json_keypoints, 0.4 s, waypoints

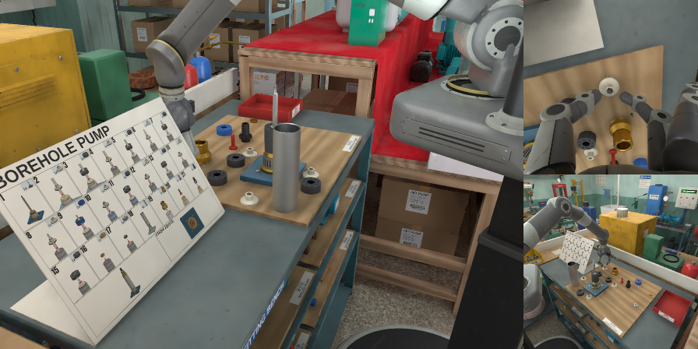R 638 348 64, 5 1 -100, 99 13 5, 31, tips 0 -28 176, 30 122 159, 0 26 178, -30 124 157. Base. Camera -238 860 546, 65 -60 -47, -68 -73 0
{"arm": {"points": [631.5, 346.8, 183.7, 612.3, 344.8, 62.5, 662.9, 351.2, 65.2], "thumb": [0.0, -28.4, 176.0], "index": [30.3, 122.0, 159.4], "middle": [0.0, 25.9, 177.8], "ring": [-30.3, 124.4, 157.1]}, "base": [0.0, 0.0, 0.000]}

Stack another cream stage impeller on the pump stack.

{"arm": {"points": [630.8, 347.0, 160.5, 611.3, 344.9, 39.3, 662.4, 351.4, 42.0], "thumb": [0.0, -28.6, 176.1], "index": [30.3, 126.0, 155.4], "middle": [0.0, 27.0, 177.9], "ring": [-30.3, 124.5, 156.9]}, "base": [0.1, 0.0, 0.000]}
